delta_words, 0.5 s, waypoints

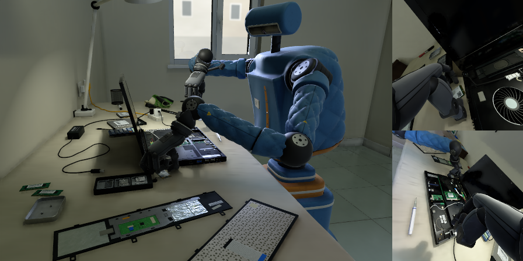R 3 211 1124, 0 100 0, -51 0 -86, 0, tips 24 44 81, 23 47 124, 6 44 75, -13 40 67. L -104 351 713, 0 100 1, 87 -1 49, 22, tips 17 -19 107, 26 -72 109, 6 -44 75, -13 -40 67. Camera 350, 0 29 96, 100 0 0

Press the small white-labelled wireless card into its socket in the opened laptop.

R right 0t500501500i500500500m500499501r500500500 L down 3 close 5t500496501i500504501m500500500r500500501
